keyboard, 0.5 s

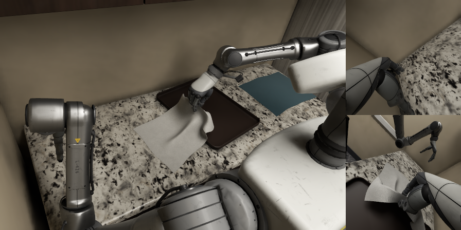R 172 666 817, -7 100 6, -77 -2 -63, 0, tips 17 43 133, 19 60 135, 7 48 68, -11 47 60. L -277 624 543, 0 100 0, 51 0 -86, 104, tips 9 10 133, 25 -112 135, 6 -113 135, -11 -113 131. Camera 766, 8 66 75, 99 -11 0

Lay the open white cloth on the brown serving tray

R> a5 f30 s5 thumb 0 -2 1 index 0 2 1 middle 0 0 1 ring 0 -1 1
